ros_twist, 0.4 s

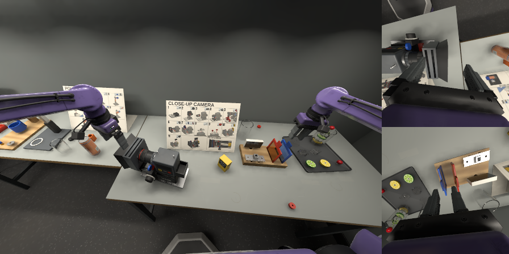R 512 -529 1067, 0 4 -100, 20 98 4, 30. L 480 300 1111, 0 -1 -100, 50 87 0, 94. Base. Camera 131 -3 1535, 70 -3 -71, -4 -100 0

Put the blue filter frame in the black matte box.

right_twist: {linear: {x: 0.002, y: -0.015, z: -0.031}, angular: {x: 0.01, y: -0.01, z: 0.10}}
right_gripper: {position: 0.030}
left_twist: {linear: {x: 0.000, y: 0.001, z: 0.001}, angular: {x: 0.00, y: 0.00, z: -0.02}}
left_gripper: {position: 0.094}
cmd_vel: {linear: {x: 0.000, y: 0.000}, angular: {z: 0.000}}
